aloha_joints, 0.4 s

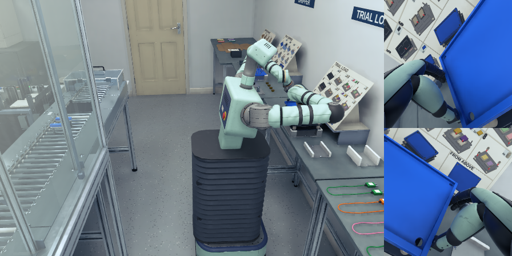R joints 100 34 -74 121 91 -110 154, 421 56 131, 0 24 -97, 100 -8 -2, 70, tips 13 -2 104, 18 81 105, 3 81 105. L joints 99 94 -85 143 87 -92 107, 423 275 136, 0 15 -99, -100 -8 -2, 66, tips 3 -2 104, 13 -82 105, 3 -80 105. Torso joints 209. Base. Camera -249 -1423 877, 1 88 -47, 100 -3 -3
[1.721, 1.634, -1.481, 2.497, 1.516, -1.597, 1.872, 0.82, 0.003, -0.002, 0.104, 0.013, -0.082, 0.105, 0.003, -0.080, 0.105, 1.749, 0.594, -1.299, 2.116, 1.594, -1.915, 2.680, 0.87, 0.013, -0.002, 0.104, 0.018, 0.081, 0.105, 0.003, 0.081, 0.105, 0.209, 0.000, 0.000, 0.000]

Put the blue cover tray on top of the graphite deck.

[1.699, 1.668, -1.481, 2.507, 1.486, -1.563, 1.837, 0.82, 0.013, -0.002, 0.105, 0.018, -0.079, 0.106, 0.003, -0.080, 0.105, 1.749, 0.536, -1.301, 2.075, 1.581, -1.929, 2.702, 0.86, 0.028, -0.001, 0.104, 0.021, 0.081, 0.105, 0.003, 0.081, 0.105, 0.209, 0.000, 0.000, 0.000]
